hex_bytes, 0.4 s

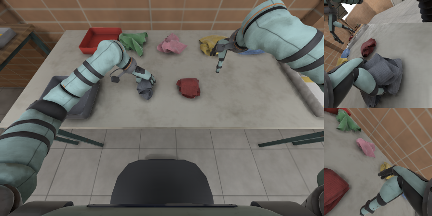R 219 314 375, 0 100 0, 0 0 100, 81, tips 13 -10 103, 18 89 104, 3 90 105. L -76 429 339, 0 100 0, -100 0 -4, 25, tips 13 -19 104, 17 -55 104, 4 -57 105. Base. Head 0 49. Camera 445, 0 89 45, 100 0 0

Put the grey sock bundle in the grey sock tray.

7FD7FF80080080080000080080080080080080080080080080A8036D77F9805800B588008008008007F480A80180F808800800800800800
